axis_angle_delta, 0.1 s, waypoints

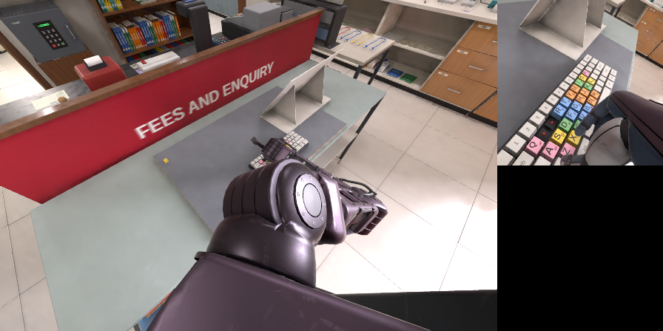R 120 -529 75, 29 -1 -96, -47 -87 -13, 14, tips 13 20 105, 13 58 105, 5 37 62, -8 34 55, -19 34 48. Base. Head -72 54. Camera 70 -72 675, 18 -55 -81, -95 -30 0

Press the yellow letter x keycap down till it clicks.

position: 0.0 0.1 -1.4; gripper: 1.5; thumb: 0.0 0.0 0.0; index: 0.0 -0.1 0.0; middle: 0.0 0.0 0.0; ring: 0.0 -0.1 0.1; little: 0.0 -0.2 0.1
base: 0.0 0.1 0.0
head: 0.4 0.1
